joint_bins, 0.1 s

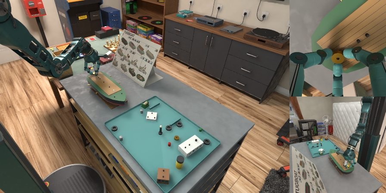R joints -33 22 78 -10 -62 -164, 498 256 937, -1 0 -100, -94 -33 1, 25, tips 0 -21 152, 18 11 152, -18 10 152. Torso joints 828. Base. Camera 36 -767 1586, 52 58 -63, 74 -67 0

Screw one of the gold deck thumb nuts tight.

125 129 126 115 126 147 42 128 128 128 128 128 128 129 128 128 128 128 128 128
